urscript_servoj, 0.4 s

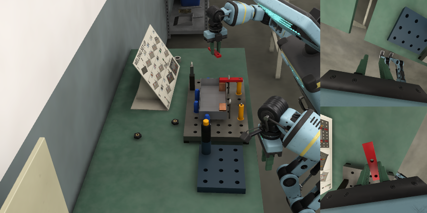R joints 130 88 -92 106 -87 101 -89, 398 -521 154, -1 0 -100, -96 -29 1, 23. L joints 133 77 -81 117 105 -110 42, 391 399 236, 1 0 -100, 0 -100 0, 31. Torso joints 405. Base. Camera 726 1316 1165, -1 -81 -59, -100 6 -7
servoj([2.2690, 1.5420, -1.6125, 1.8463, -1.5109, 1.7567, -1.5524]) # right
rq_move(201) # right
servoj([2.3163, 1.3490, -1.4063, 2.0390, 1.8279, -1.9257, 0.7379]) # left
rq_move(182) # left
set_torso([0.405])
set_base([0.000, 0.000, 0.0000])

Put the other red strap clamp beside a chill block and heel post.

servoj([2.2677, 1.3415, -1.5916, 1.9115, -1.4417, 1.7556, -1.5317]) # right
rq_move(221) # right
servoj([2.3090, 1.3527, -1.4152, 2.0421, 1.8226, -1.9157, 0.7348]) # left
set_torso([0.409])
